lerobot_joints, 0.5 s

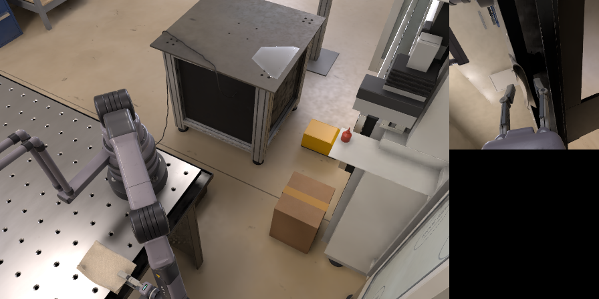R joints 38 93 64 -37 96 76, 193 -307 3, -98 0 -22, 22 0 -98, 36. Camera 631 -466 1043, -32 54 -78, 87 49 -1
{"j1.pos": 38.4, "j2.pos": 92.8, "j3.pos": 64.2, "j4.pos": -37.5, "j5.pos": 95.5, "j6.pos": 76.0, "grip.pos": 39}

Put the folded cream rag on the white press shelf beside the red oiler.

{"j1.pos": 38.4, "j2.pos": 92.4, "j3.pos": 64.8, "j4.pos": -37.5, "j5.pos": 95.5, "j6.pos": 76.1, "grip.pos": 0}
